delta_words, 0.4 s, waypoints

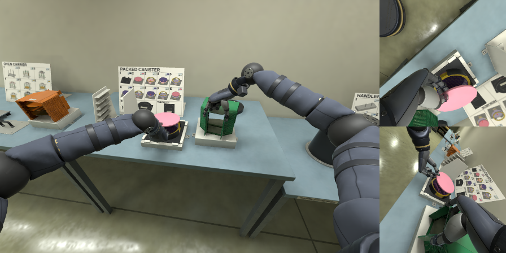R 114 363 535, 0 100 0, -94 0 35, 56, tips 15 -1 125, 15 97 126, 6 45 63, -10 43 56, -22 41 51. L -135 415 530, 14 25 96, 4 -97 25, 1, tips 15 -38 124, 24 -54 125, 6 -55 125, -10 -42 56, -22 -42 51. Base. Head -17 38. Camera 532, 0 62 79, 100 0 0

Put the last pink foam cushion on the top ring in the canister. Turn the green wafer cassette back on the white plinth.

R right 12 up 1 near 3 ccw 11 close 15t500517501i500487502m500500500r500500500l500500500 L right 0 close 1t502484494i498509496m499508496r500500500l501501501 B500500500
